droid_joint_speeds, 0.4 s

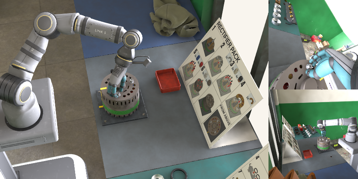R joints 129 -55 102 85 20 99 114, 432 -47 136, 0 -1 -100, -79 -61 1, 21, tips 13 23 104, 20 57 105, 5 56 105. Torso joints 495. Base. Camera 315 -1001 1279, 12 64 -76, 98 -21 -2

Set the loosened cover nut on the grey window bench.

[-0.01, 0.00, 0.00, 0.00, 0.00, 0.00, 0.00, 0.86, 0.000, 0.015, 0.000, 0.000, -0.013, 0.000, 0.000, -0.014, -0.001, 0.000, 0.000, 0.000, 0.000]
